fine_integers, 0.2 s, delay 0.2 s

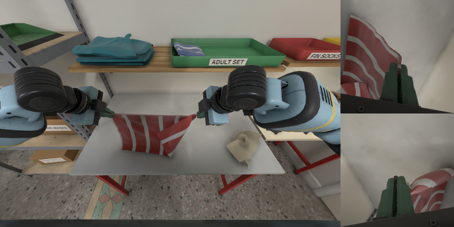R 500 -115 984, 46 20 -86, -88 -1 -48, 3. L 502 232 984, 49 -17 -85, 87 0 50, 3. Base. Head 0 46. Camera 200 0 1298, 70 0 -72, 0 -100 0
50026,-11497,98417,-19211,18096,-2819,310,50172,23157,98428,19008,18234,3341,273,0,0,0,16,7988

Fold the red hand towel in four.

47490,-11612,101739,-19139,17930,-2974,581,47641,23175,101873,19016,18230,3337,191,0,-14,-1,16,7999
